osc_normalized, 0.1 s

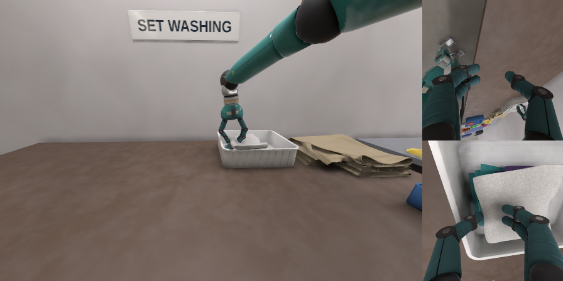R 536 -516 81, -8 -8 -99, -64 -76 11, 32, tips 0 -25 146, 12 24 147, -12 24 146. L 483 280 183, 10 -41 -91, 89 -38 27, 44, tips 0 31 145, 12 -30 147, -12 -30 147. Base. Head -42 20. Camera 177 -62 282, 70 -63 -34, -67 -74 0

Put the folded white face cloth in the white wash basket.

[0.007, 0.008, 0.008, 0.000, 0.000, 0.000, 0.42, 0.000, 0.000, 0.000, 0.000, 0.000, 0.000, 0.000, 0.000, 0.000, 0.000, 0.000, 0.000, 0.000, 0.000, 0.000, 0.30, 0.000, 0.000, 0.000, 0.000, 0.000, 0.000, 0.000, 0.000, 0.000, 0.000, 0.000, 0.000, 0.000, 0.000]
